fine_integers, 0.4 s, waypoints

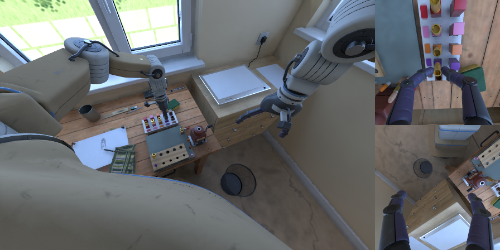R 390 -124 298, 0 0 -100, 0 100 0, 126, tips 0 -74 146, 0 74 147. L 445 316 79, 0 0 -100, 73 69 0, 12, tips 0 15 146, 0 -14 147. Base. Camera 84 27 672, 50 20 -84, 37 -93 0
39036,-12353,29772,-3,-31392,33,12610,0,-7440,14611,0,7364,14674,44501,31566,7915,-12383,-28833,-49,1232,0,1479,14635,0,-1414,14682,0,0,0

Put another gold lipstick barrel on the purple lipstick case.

39031,-12357,29771,-3,-31402,18,12610,0,-7436,14613,0,7360,14675,44540,31501,7452,-12393,-28832,-46,0,0,1064,14491,0,-783,14461,0,3,4
